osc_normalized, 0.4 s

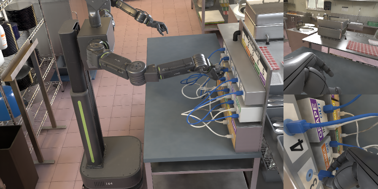R 729 -304 308, 76 65 -5, -4 -3 -100, 3, tips 13 29 104, 13 52 105, 5 38 52, -8 36 47, -18 35 42. L 446 364 243, 45 -54 -71, -76 -65 1, 15, tips 13 -20 104, 13 -59 105, 5 -36 63, -8 -34 55, -18 -33 50. Base. Camera 430 -1791 1178, -7 83 -55, 100 3 -9

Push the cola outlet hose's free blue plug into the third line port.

[0.028, 0.015, 0.017, -0.001, -0.006, 0.050, 1.00, 0.000, 0.000, 0.000, 0.000, 0.000, 0.000, 0.000, 0.000, 0.000, 0.000, 0.000, 0.000, 0.000, 0.000, 0.000, 0.000, 0.000, 0.000, 0.000, 0.000, 0.000, 0.65, 0.000, 0.000, 0.000, 0.000, 0.000, 0.000, 0.000, 0.000, 0.000, 0.000, 0.000, 0.000, 0.000, 0.000, 0.000, 0.000, 0.000, 0.000]
